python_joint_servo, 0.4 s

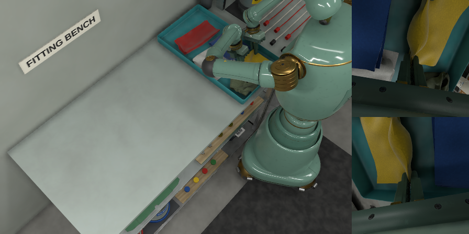R joints 85 26 -104 99 122 -85 6, 405 -72 792, -38 12 -92, 92 -1 -39, 4. L joints 79 21 -95 94 120 -94 10, 407 37 792, -38 -11 -92, -92 1 39, 4. Torso joints 288. Base. Camera -154 1151 2330, 33 -36 -87, -73 -68 1
right.servo_j([1.489, 0.462, -1.811, 1.722, 2.121, -1.491, 0.103])
right.gripper.move(0.004)
left.servo_j([1.380, 0.365, -1.665, 1.644, 2.099, -1.644, 0.182])
left.gripper.move(0.004)
torso.move(0.288)
base.move(0.000, 0.000, 0.000)

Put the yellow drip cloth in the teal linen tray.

right.servo_j([1.485, 0.466, -1.809, 1.721, 2.103, -1.484, 0.099])
right.gripper.move(0.006)
left.servo_j([1.375, 0.366, -1.666, 1.643, 2.078, -1.635, 0.182])
left.gripper.move(0.005)
